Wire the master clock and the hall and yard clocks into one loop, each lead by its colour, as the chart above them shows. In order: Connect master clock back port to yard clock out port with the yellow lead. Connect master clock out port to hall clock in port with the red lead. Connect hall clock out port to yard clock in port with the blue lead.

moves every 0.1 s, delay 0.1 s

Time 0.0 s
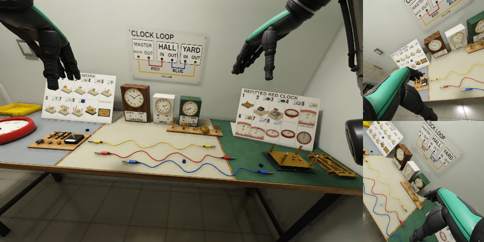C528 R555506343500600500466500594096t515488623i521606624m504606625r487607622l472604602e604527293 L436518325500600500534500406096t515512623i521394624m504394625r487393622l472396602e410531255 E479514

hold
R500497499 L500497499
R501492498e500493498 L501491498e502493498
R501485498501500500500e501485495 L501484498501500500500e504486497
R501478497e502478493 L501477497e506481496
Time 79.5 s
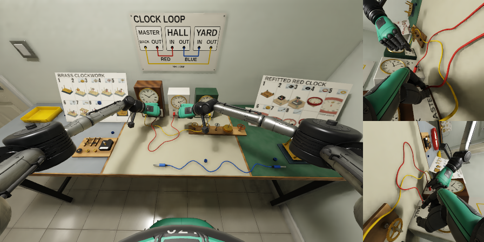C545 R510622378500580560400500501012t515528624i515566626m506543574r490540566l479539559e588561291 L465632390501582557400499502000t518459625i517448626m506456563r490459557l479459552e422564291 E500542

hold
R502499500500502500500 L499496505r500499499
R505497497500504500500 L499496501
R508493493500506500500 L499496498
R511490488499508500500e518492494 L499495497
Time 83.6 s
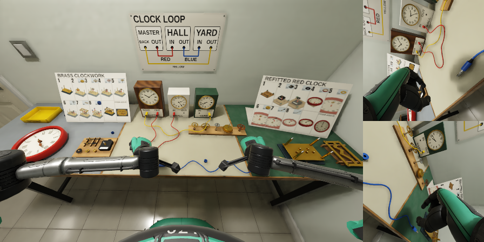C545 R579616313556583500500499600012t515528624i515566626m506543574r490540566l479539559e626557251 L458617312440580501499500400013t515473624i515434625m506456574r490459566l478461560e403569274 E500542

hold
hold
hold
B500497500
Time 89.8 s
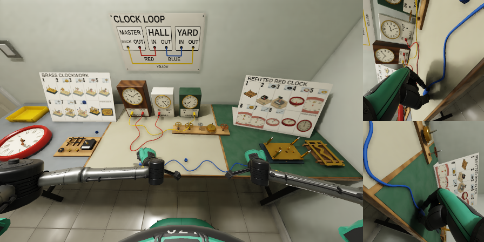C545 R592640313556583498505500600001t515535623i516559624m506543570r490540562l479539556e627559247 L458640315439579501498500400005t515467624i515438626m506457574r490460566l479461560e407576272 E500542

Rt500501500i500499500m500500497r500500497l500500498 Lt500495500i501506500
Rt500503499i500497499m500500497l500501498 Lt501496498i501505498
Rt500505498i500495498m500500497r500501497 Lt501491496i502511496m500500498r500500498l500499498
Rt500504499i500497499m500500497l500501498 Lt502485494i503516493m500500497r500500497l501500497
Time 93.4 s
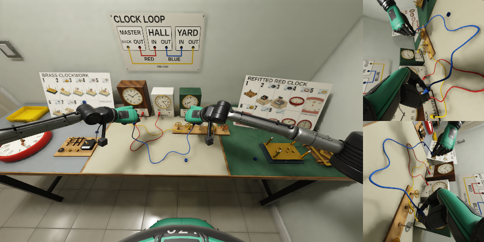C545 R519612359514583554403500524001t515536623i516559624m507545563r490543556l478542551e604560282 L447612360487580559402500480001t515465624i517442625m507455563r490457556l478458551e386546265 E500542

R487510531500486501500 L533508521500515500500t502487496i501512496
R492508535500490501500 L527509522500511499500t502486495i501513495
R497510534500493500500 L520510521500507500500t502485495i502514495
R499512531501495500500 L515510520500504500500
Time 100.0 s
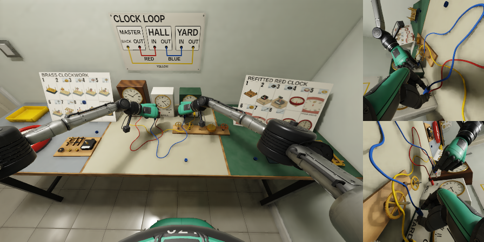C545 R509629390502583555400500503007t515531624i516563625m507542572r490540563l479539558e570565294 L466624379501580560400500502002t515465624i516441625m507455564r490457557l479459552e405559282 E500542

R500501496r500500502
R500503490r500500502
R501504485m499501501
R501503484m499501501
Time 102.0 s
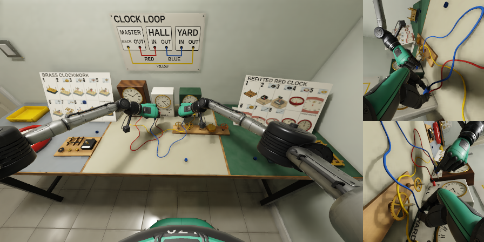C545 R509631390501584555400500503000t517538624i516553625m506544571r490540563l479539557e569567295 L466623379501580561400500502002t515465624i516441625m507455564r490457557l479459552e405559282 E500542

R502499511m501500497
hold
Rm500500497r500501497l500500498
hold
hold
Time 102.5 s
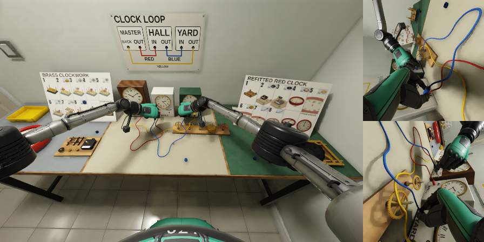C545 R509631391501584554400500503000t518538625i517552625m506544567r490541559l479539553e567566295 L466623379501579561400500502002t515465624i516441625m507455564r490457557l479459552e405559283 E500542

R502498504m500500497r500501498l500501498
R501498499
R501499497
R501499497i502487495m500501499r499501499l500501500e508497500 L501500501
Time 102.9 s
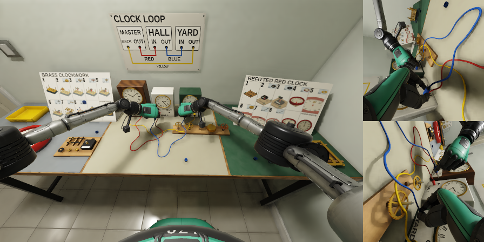C545 R509631390502583555400500503000t517539624i517552625m506544564r490542557l479540552e570567294 L466624379501580560400500502002t515465624i516441625m507455564r490457557l479459552e405559282 E500542

Rt499509497i501493497m500500502r499500501l500500501 L504500500
R500498500t499497499i499505499m500500505r500499504l501499505 L507501499
Rt499489500i498513500m500501508r500498508l500499504 L510502500
R499498499t499488500i498513500m500499508l500499503 L513501502e507497507
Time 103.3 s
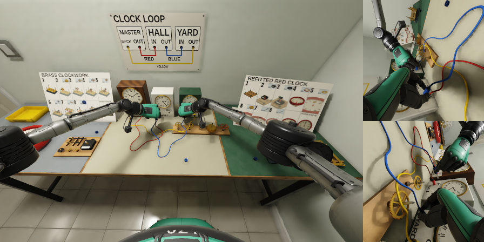C545 R509631390502583555400500503000t516536624i517556625m506544568r490541561l479539555e570566294 L468624379501580560400500502002t515465624i516441625m507455564r490457557l479459552e407559283 E500542

Rt498489500i498512500m500500505l500500502 L517501502
R501499498t499496500i499504500m500499503r500500502 L520502503
R501492496r500500502l500500502 L522502503
R504484492t500501500 L522503503
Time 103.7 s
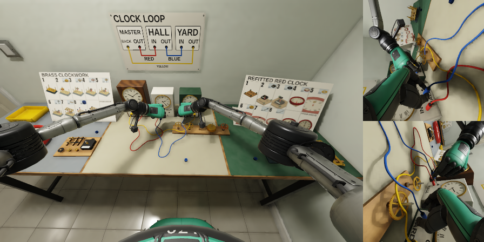C545 R509630389502583555400500503013t515527624i515567625m506543574r490540565l478539557e572565294 L476625381501580560400500502002t515465624i516441625m507455564r490457557l479459552e411559286 E500542

R516480485i500499500l500500502 L521504503
R530482480 L519506503
R537485480500499500500 L514507504
R536488483l501500501e538492485 L507508504
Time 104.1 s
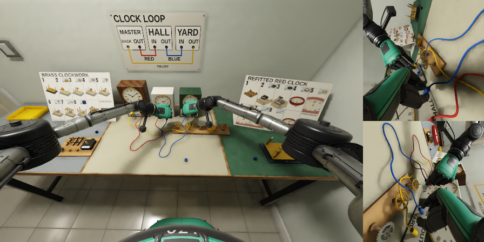C545 R519622382502583556400500503012t515527624i515566625m506543574r490540566l478539559e589562290 L484628382501580560400500502002t515465624i516441625m507455564r490457557l479459552e417560289 E500542

R527491487e528493487 L502506504
R518493490500499500500e519495491 L500504504
R508497494
R503499498
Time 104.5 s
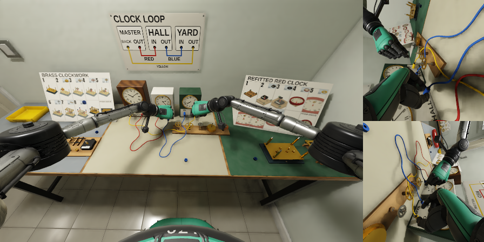C545 R528619378501583556400500502012t515527624i515566625m506543574r490540566l479539560e598560286 L484630384501580560400500502002t515465624i516441625m507455564r490457557l479459552e420562290 E500542

hold
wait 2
L499500502498499500500
L499500504496499500500
L500499506496499500500
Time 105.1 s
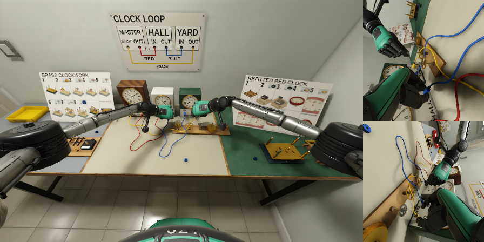C545 R528619378501583556400500502012t515527624i515566625m506543574r490540566l479539560e598560286 L484630384500581559400500501002t515465624i516441625m507455564r490457557l479459552e421562291 E500542

L500500507
L500500508
L501499508
L501499505
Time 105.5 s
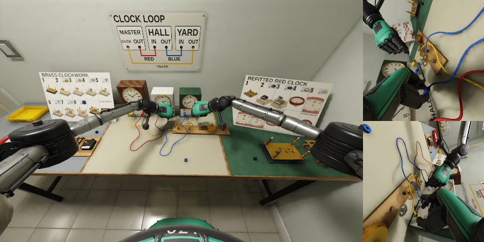C545 R528619378501583556400500502012t515527624i515566625m506543574r490540566l479539560e598560286 L484630387500582557400500500002t515465624i516441625m507455564r490457557l479459552e425563292 E500542

hold
hold
L500499504
L500499508
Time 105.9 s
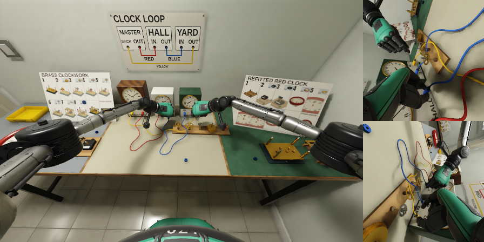C545 R528619378501583556400500502012t515527624i515566625m506543574r490540566l479539560e598560286 L484630388500582557400500501002t515465624i516441625m507455564r490457557l479459552e427563292 E500542

L500500510
L499501509t500495499i501505498
L499500506t499499500i500502500
Lt499501500i500499500
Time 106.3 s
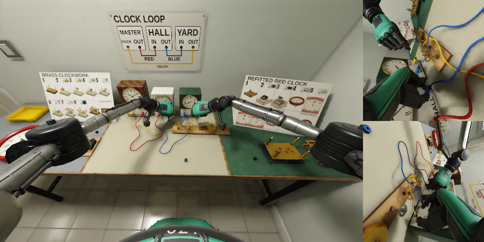C545 R528619378501583556400500502012t515527624i515566625m506543574r490540566l479539560e598560286 L484630392500582557400500501002t516465624i516442625m507455564r490457557l479459552e431563294 E500542

Lt499501500i500498500
Lt499502500i500498500
Lt499502500i499498500
Li499498500
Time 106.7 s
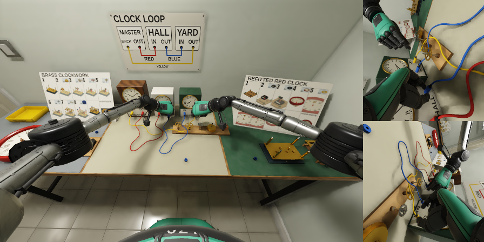C545 R528619378501583556400500502012t515527624i515566625m506543574r490540566l479539560e598560286 L484630392500582557400500500005t515467624i516439625m507455564r490457557l479459552e431563294 E500542

L500500498t500501500
L499500491m500501501r500501501l500500501
L498501483501500500500t500501500i500499500m500501505r500502503l500501502e476496494
L498502479m500500505r500503504l500502505
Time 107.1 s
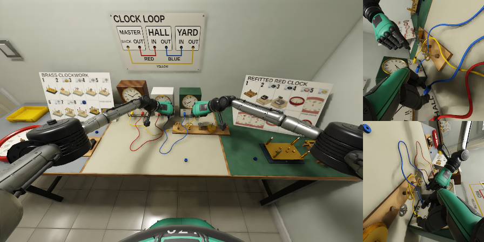C545 R528619378501583556400500502012t515527624i515566625m506543574r490540566l479539560e598560286 L484630390500582557400500500006t515468624i515438625m507456564r490458558l478459552e426563292 E500542

L499502480t500498500i500502500m499500509r500501508l500502507
L500502487t500496500i500505500
L500500495
L501499499500501500500t500496500i501505500
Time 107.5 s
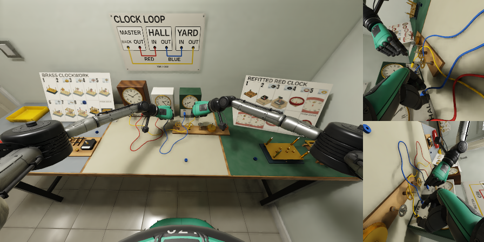C545 R528619378501583556400500502012t515527624i515566625m506543574r490540566l479539560e598560286 L484631383500582558400500500002t515465624i516441625m506456574r490460566l478461559e420562290 E500542

Lt500496500i501505500
Li501505500
Lt500496500i500505500
L499500500t500496500i500506499
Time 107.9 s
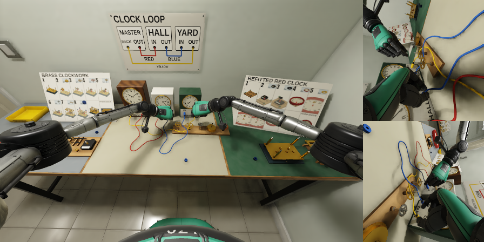C545 R528620378501583556400500502012t515527624i515566625m506543574r490540566l479539560e598560286 L484631383500582558400500501000t515462624i516445626m506456574r490459566l478461560e420562290 E500542

L499500501t500496500i500504499
L499500506i500503499
L500501510t500494498i501508498m500500499r500500499l501500499
L500500514t500491497i502512497m500500497r500500497l501499498
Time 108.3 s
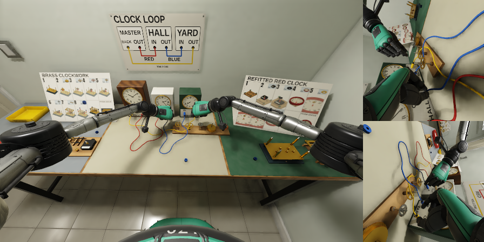C545 R528619378501583556400500502012t515527624i515566625m506543574r490540566l479539560e598560286 L484631384501582557400500502000t516461625i516445626m506456574r490459566l478461560e422563291 E500542

L499501516t499489496i502514496l501500497
L499501516t499488496i502515495m500500497r500500497
L498500516t499486495i503516494m500500497r500500497l500500498
L496498518t499484494i503515494m500500497l500500498
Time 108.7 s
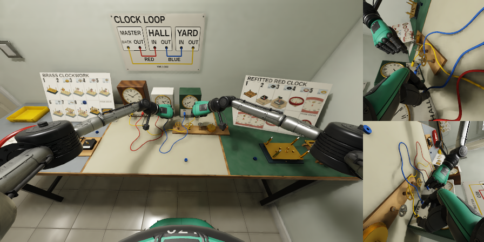C545 R528619378501583556400500502012t515527624i515566625m506543574r490540566l479539560e598560287 L484632388501582557400500502000t518463625i516448626m506456571r490460563l479461557e427564293 E500542

L496499517t499483494i503516494m500500497r500500497l500499498
L497500513t499483494i502517493m500500497r500500497l501499498
hold
Lm501500497r500499497l500499498
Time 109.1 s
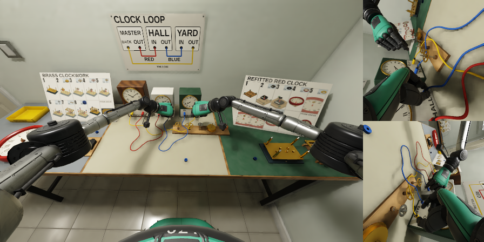C545 R528619378501583556400500502012t515527624i515566625m506543574r490540566l479539560e598560286 L484631391501582557400500502000t521461625i525448626m506456567r490460559l479460554e431564294 E500542

L498500504i492514494m501500497l500500498
hold
Lm500499498r499499499l500499498
Li498517493r499499499l500499499
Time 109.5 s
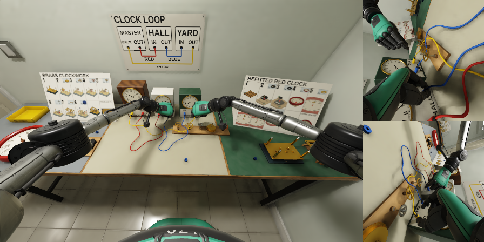C545 R528619378501583556400500502012t515527624i515566625m506543574r490540566l479539560e598560286 L484631391501582557400500501000t519459624i520447626m507456564r491459557l479460552e431564294 E500542

hold
L499498508
L499497511
hold
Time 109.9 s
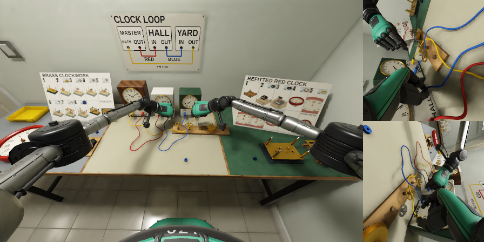C545 R528619378501583556400500502012t515527624i515566625m506543574r490540566l479539560e598560287 L484632391501582557400500502000t518460624i517448626m507455563r490458556l478459551e432564294 E500542

L498497511
hold
hold
R503501494501500500500t500498500i500502500 L497497505
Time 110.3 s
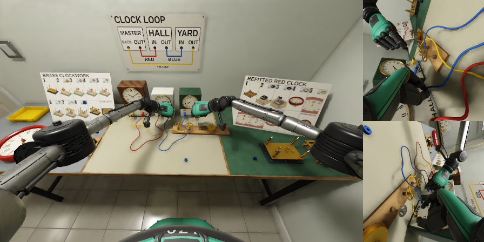C545 R528619378501583556400500502012t515527624i515566625m506543574r490540566l479539560e598560287 L484632392501582557400500502000t519460624i517449626m507455563r490458556l478459551e433565294 E500542

R506500485503501500500t500496500i500504500 L497497500
R508499472505501500500t500493500i500507500 L497498498
R509498461506501500500t500497500i499503500 L498498497r500499499
R510501455507501500500t500493500i499507500 Lt499492497i501509497m500501502r500500501l500500501
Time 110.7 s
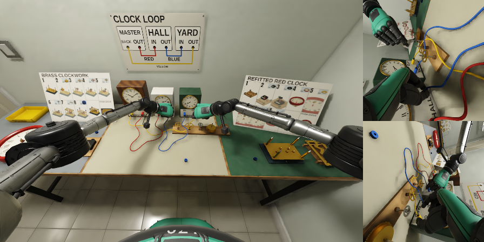C545 R531619369502580561400500503020t515523624i515571625m506543574r490540566l479539560e608558278 L484632390501582557400500501000t517460624i517448626m507455563r490458556l478459551e428564292 E500542

R509506456507502500500t501493500i500507500 L499497500t499503499i499494500m500501506r500501504l500501503
R507518465505501500500t500494500i500506500 Lt499511500i498485501m500501510r500501506l500501505
R505528477 Lt499512500i499489499m500501509r500501505l500501504
R503532488 L499498500t499511500i499486497
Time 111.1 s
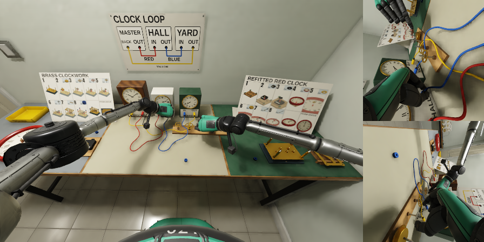C545 R534623354503574567400500505030t515516624i515578625m506543574r490540566l479539560e616562268 L484631390500582558400500501002t516465624i516441627m507456570r490459561l478460555e428564293 E500542

R502529495 L499498499t499505500i499493498r500500502l500500502
R502526500 L498490496t500501500i500497500r500500502
R503524503 L495481492500499500500t500503500i500497501r500500502e478485498
R502518507 L483476485500497500500t500509500i500493500r500500502l501500501e464479493
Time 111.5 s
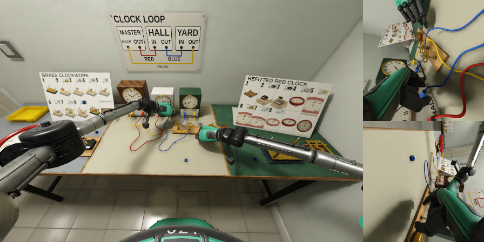C545 R535637352503574567400500504030t515516624i515578625m506543574r490540566l479539560e614566267 L483627388500581558400500501014t515473624i515432625m507457574r490459564l478460557e423561292 E500542

R501510511 L468476479500496500500t500504500i500498500e454479485
R500504513 L457478476499495500500t500507500i500494500l501500501e452481478
R499500513 L453482476499495499500t500510500i500491500r500501501l500501501e455483473
R499499510 L451486475499495499500t500513500i500487500
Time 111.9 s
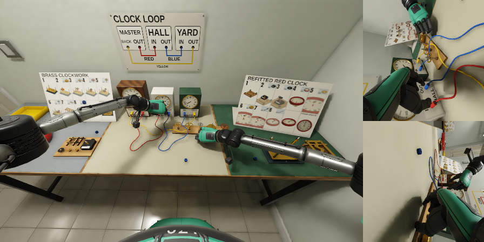C545 R536640356503574567400500504030t515516624i515578625m506543574r490540566l479539560e611565272 L469619380496582558400499495023t515480624i515426625m507457574r490459565l479460558e404553283 E500542

R498499508 L451489474500494500500
R499499507 L450490475500494500500l501500501
R498499507 L449491477499494500500
R498499508 L449492478499495500500
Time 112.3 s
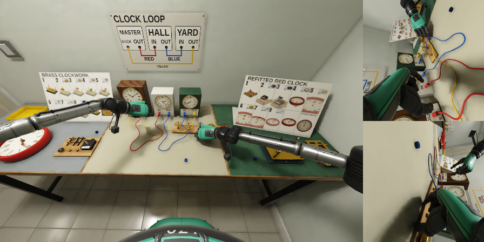C545 R535640360503574567400500504030t515516624i515578625m506543574r490540566l479539560e609564274 L449614370492581558401500486040t515491624i515415625m507457574r490460566l479461559e390549269 E500542

R498499508 L450491479499495500500
R500499507 L452490479500495500500e481487467
R500499507 L456488480500495500500
R500499507 L466489484500496500500
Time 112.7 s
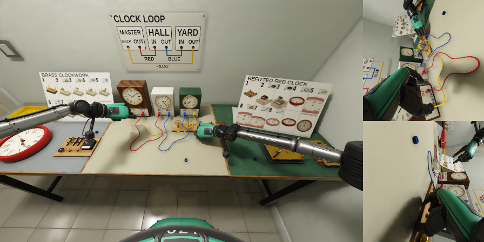C545 R535639363503574567400500504030t515516624i515578625m506543574r490540566l479539560e608563277 L428610361488581557402500479041t515491624i515415625m507457574r490460566l479461560e381544255 E500542

R499500506e496494507 L478493489499497500500
R500500505t499499501 L489497495
R500500502
hold
